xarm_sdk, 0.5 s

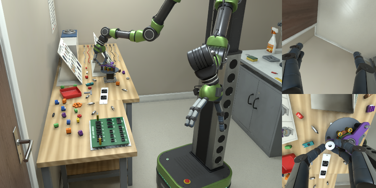R 497 -604 949, -7 0 -100, -99 9 7, 15, tips 0 -16 145, 12 20 146, -12 13 146. L 532 685 1139, 33 34 -88, -94 6 -33, 126, tips 0 75 145, 12 -74 147, -12 -74 147. Base. Camera 1102 1327 1654, -40 -81 -43, -90 44 1
right.set_servo_cartesian([497.0, -604.0, 949.5, 175.9, -0.1, -95.1])
right.set_gripper_position(104)
right.move_thumb(0.0, -16.1, 145.2)
right.move_index(11.5, 19.8, 146.1)
right.move_middle(-11.5, 13.3, 145.6)
left.set_servo_cartesian([531.9, 685.0, 1138.6, -159.2, 20.2, -86.4])
left.set_gripper_position(850)
left.move_thumb(0.0, 75.2, 145.4)
left.move_index(11.5, -74.1, 146.5)
left.move_middle(-11.5, -74.1, 146.5)
base.move(0.0, 0.0, 0.0)

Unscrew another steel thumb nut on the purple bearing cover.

right.set_servo_cartesian([495.8, -602.8, 950.0, 175.8, -0.2, -66.3])
right.set_gripper_position(1)
right.move_thumb(0.0, -5.4, 141.1)
right.move_index(11.5, 11.7, 143.3)
right.move_middle(-11.5, 9.1, 144.3)
left.set_servo_cartesian([531.6, 685.2, 1138.6, -159.2, 20.3, -86.3])
base.move(0.1, -0.1, 0.0)
